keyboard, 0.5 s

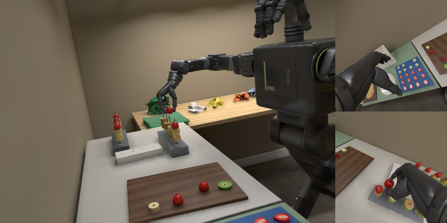R -31 279 1186, 10 92 -37, -96 0 -28, 15, tips 16 26 124, 15 67 125, 7 45 62, -10 42 56, -22 42 50. L 233 -4 560, 0 100 0, 93 0 36, 96, tips 15 12 123, 21 -106 124, 4 -106 125, -13 -107 122, -28 -104 102. Base. Camera 480, -3 23 97, 99 13 0

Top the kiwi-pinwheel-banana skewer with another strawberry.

R> a6 f8 w37 e4 x15 thumb -1 0 1 ring 0 1 -1
